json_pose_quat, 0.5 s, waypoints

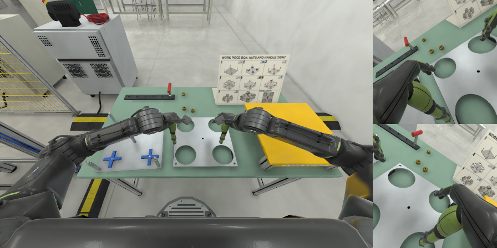R 434 -151 112, -2 19 -98, 100 8 0, 96, tips 15 -11 123, 24 103 125, 6 104 125, -10 40 66, -21 39 59. L 427 46 122, -2 -18 -98, -100 7 1, 96, tips 15 10 124, 24 -104 125, 7 -104 126, -10 -40 66, -22 -39 59. Base. Head 0 52. Camera 98 -1 590, 62 0 -79, 0 -100 0
{"right": {"position": [0.434, -0.151, 0.112], "rotation": [0.071, -0.676, -0.731, -0.063], "gripper": 0.096, "thumb": [0.015, -0.011, 0.123], "index": [0.024, 0.103, 0.125], "middle": [0.006, 0.104, 0.125], "ring": [-0.010, 0.040, 0.066], "little": [-0.021, 0.039, 0.059]}, "left": {"position": [0.427, 0.046, 0.122], "rotation": [0.069, 0.678, -0.730, 0.059], "gripper": 0.096, "thumb": [0.015, 0.010, 0.124], "index": [0.024, -0.104, 0.125], "middle": [0.007, -0.104, 0.126], "ring": [-0.010, -0.040, 0.066], "little": [-0.022, -0.039, 0.059]}, "base": [0.000, 0.000, 0.000], "head": [-0.001, 0.902]}

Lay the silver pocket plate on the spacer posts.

{"right": {"position": [0.447, -0.180, 0.054], "rotation": [0.075, -0.702, -0.705, -0.068], "thumb": [0.015, -0.010, 0.124], "index": [0.024, 0.104, 0.125], "little": [-0.021, 0.039, 0.060]}, "left": {"position": [0.444, 0.000, 0.056], "rotation": [0.076, 0.701, -0.706, 0.069], "thumb": [0.015, 0.010, 0.123], "middle": [0.007, -0.104, 0.125], "ring": [-0.010, -0.041, 0.065], "little": [-0.021, -0.039, 0.059]}}
